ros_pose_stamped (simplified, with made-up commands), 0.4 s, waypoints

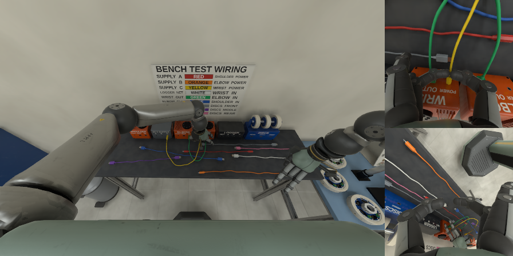R 345 -400 162, 5 17 -98, -82 58 6, 15, tips 0 -17 129, 23 100 131, 0 16 131, -23 96 135. L 572 -47 36, 22 -6 -97, 2 100 -6, 0, tips 0 11 129, 23 -79 145, 0 -6 131, -23 -78 145. Base. Head 0 51. Camera 129 -3 708, 63 0 -78, 0 -100 0
right_pose: {position: {x: 0.3450, y: -0.4000, z: 0.1625}, orientation: {x: -0.456, y: 0.885, z: 0.065, w: 0.062}}
right_gripper: {position: 0.0151}
right_thumb: {thumb_x: 0.0000, thumb_y: -0.0172, thumb_z: 0.1287}
right_index: {index_x: 0.0230, index_y: 0.1001, index_z: 0.1314}
right_middle: {middle_x: 0.0000, middle_y: 0.0156, middle_z: 0.1305}
right_ring: {ring_x: -0.0230, ring_y: 0.0957, ring_z: 0.1351}
left_pose: {position: {x: 0.5717, y: -0.0474, z: 0.0360}, orientation: {x: 0.004, y: 0.993, z: -0.030, w: 0.110}}
left_gripper: {position: 0.0000}
left_thumb: {thumb_x: 0.0000, thumb_y: 0.0112, thumb_z: 0.1288}
left_index: {index_x: 0.0230, index_y: -0.0790, index_z: 0.1451}
left_middle: {middle_x: 0.0000, middle_y: -0.0059, middle_z: 0.1310}
left_ring: {ring_x: -0.0230, ring_y: -0.0784, ring_z: 0.1449}
base: {forward: 0.0000, left: 0.0000, turn_left: 0.000}
head: {pan: 0.002, tilt: 0.890}

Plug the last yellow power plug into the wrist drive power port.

right_pose: {position: {x: 0.3453, y: -0.4001, z: 0.1624}, orientation: {x: -0.456, y: 0.885, z: 0.065, w: 0.062}}
right_thumb: {thumb_x: 0.0000, thumb_y: -0.0171, thumb_z: 0.1295}
right_index: {index_x: 0.0230, index_y: 0.1030, index_z: 0.1286}
right_middle: {middle_x: 0.0000, middle_y: 0.0160, middle_z: 0.1309}
right_ring: {ring_x: -0.0230, ring_y: 0.0997, ring_z: 0.1315}
left_pose: {position: {x: 0.5692, y: -0.0464, z: 0.0357}, orientation: {x: 0.003, y: 0.993, z: -0.030, w: 0.111}}
left_gripper: {position: 0.0003}
left_thumb: {thumb_x: 0.0000, thumb_y: 0.0039, thumb_z: 0.1248}
left_index: {index_x: 0.0230, index_y: -0.0788, index_z: 0.1452}
left_middle: {middle_x: 0.0000, middle_y: 0.0061, middle_z: 0.1239}
left_ring: {ring_x: -0.0230, ring_y: -0.0779, ring_z: 0.1452}
base: {forward: 0.0003, left: 0.0000, turn_left: 0.000}
head: {pan: 0.003, tilt: 0.888}
